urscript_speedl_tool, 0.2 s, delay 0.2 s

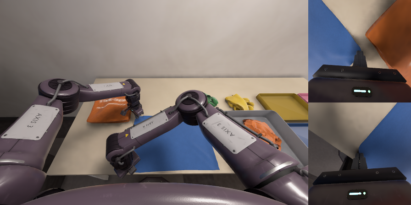R -121 669 106, 0 100 0, 71 0 71, 2. L -121 668 422, 0 100 0, -71 0 71, 0. Base. Head 0 50. Camera 682, 0 77 64, 100 0 0

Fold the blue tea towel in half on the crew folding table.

speedl(in_tool([0.000, 0.000, 0.000, 0.00, 0.00, 0.00]), a=5) # right
rq_move(255) # right
speedl(in_tool([0.000, 0.022, -0.066, 0.00, 0.00, 0.00]), a=5) # left
rq_move(216) # left
set_base([0.000, 0.000, 0.00])
set_head([0.00, 0.00])
